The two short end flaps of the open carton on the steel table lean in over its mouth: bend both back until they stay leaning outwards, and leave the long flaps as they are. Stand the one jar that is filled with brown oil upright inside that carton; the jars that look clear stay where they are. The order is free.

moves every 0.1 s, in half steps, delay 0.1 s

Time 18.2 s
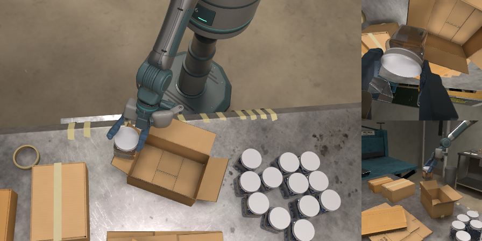C566 R505785345485586452596500471078e542673445

R608508473501514499500
R605516473500514500500
R598528475500512500500
R588536474500510500500
R558538480500506500500
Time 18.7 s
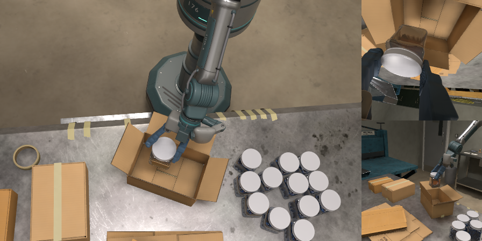C566 R532789338479587455591500459078e559674440

R531536490
R511524497
hold
hold
hold
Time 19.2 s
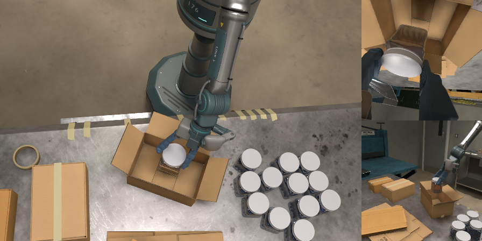C566 R538796336479587455591500458078e563678436

R501520499501502501500
R500544500
R500570500
R499582499
R499590499
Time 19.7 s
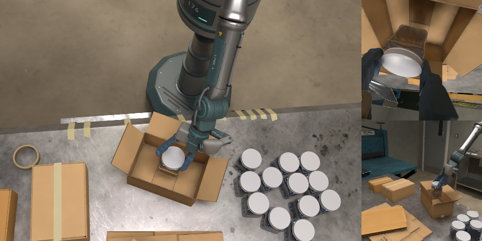C566 R538807337478587455590500457078e563684433

R499590499
R501586499
R503574497
R503554497
R501534499
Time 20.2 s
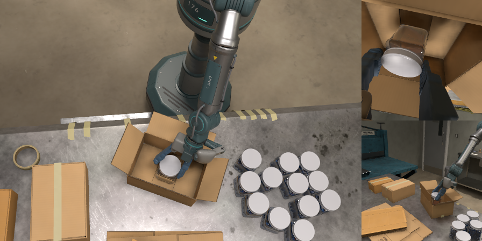C566 R538829336478587455590500457078e562700426

R500520500
R501514499
R501510499
hold
hold
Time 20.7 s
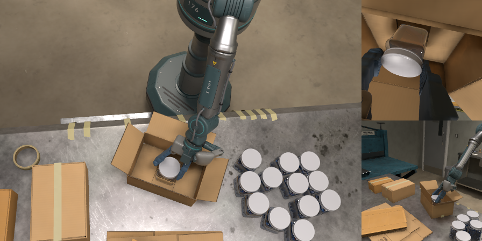C566 R538833336478587455590500457078e562705425

R501500499
hold
hold
R500500497
R500502497500500500514
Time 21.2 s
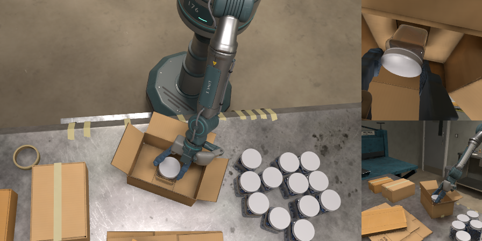C566 R538833336478587455590500457078e562705425

R500502497500500500508
hold
hold
R503496497
R507484495
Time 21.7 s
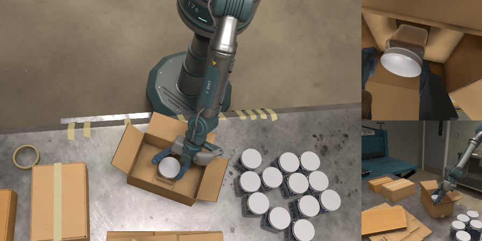C566 R538833336478587455590500457086e562705425

R510466495
R507448498
R501428499
R500412500
R500400500500500500504
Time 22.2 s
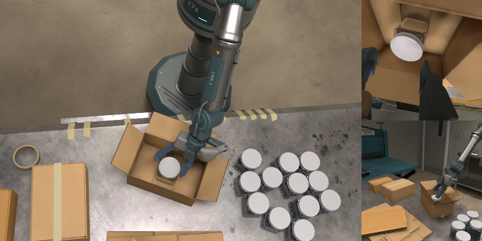C566 R539819336478586455590500457086e563696428

R500398500
R501408499
R500430497
R500454497
R500480497
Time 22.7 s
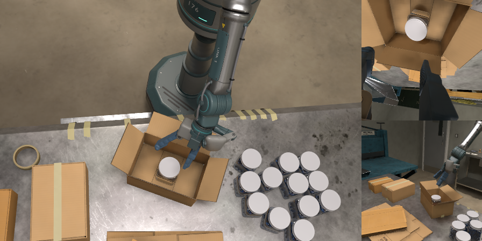C566 R539795336478586455590500457090e564679436

hold
hold
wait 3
R500502497
R498504496
hold
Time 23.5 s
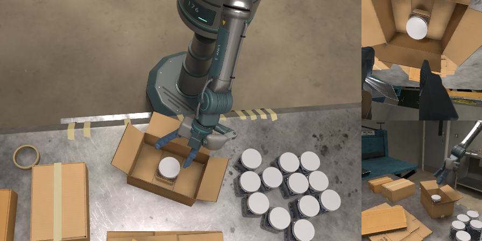C566 R539794336478586455590500457090e564677436

hold
hold
hold
hold
hold
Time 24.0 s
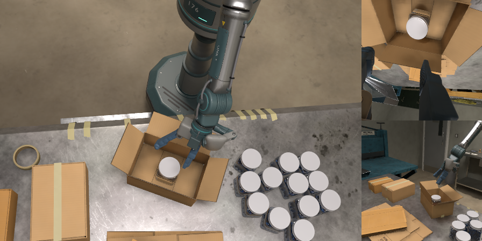C566 R539794336478586455590500457090e564678436

hold
hold
hold
hold
hold
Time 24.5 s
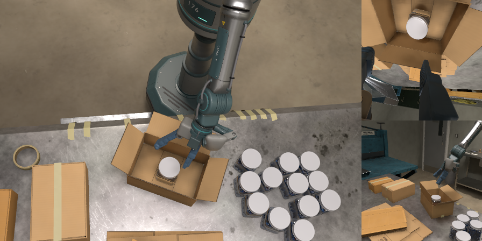C566 R539794336478586455590500457090e564678436

done
